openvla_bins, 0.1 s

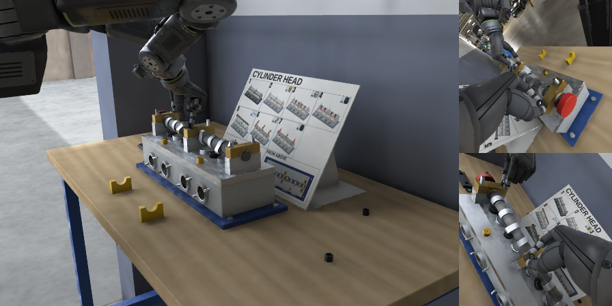R -99 -76 1149, 3 96 29, 59 -26 77, 5, tips 12 27 105, 15 51 106, 6 37 53, -8 35 47, -18 36 43. L -157 -133 1340, 3 95 30, -19 -29 94, 5, tips 14 -27 104, 13 -51 106, 6 -38 53, -8 -35 47, -18 -35 42. Base. Camera 442, -3 -95 -30

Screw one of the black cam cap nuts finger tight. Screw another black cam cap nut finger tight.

128 128 128 127 94 118 26 128 126 128 128 130 128 128 128 128 128 128 128 128 128 129 128 128 128 126 94 117 30 128 129 128 128 126 128 128 128 128 128 128 128 128 128 128 128 128 128
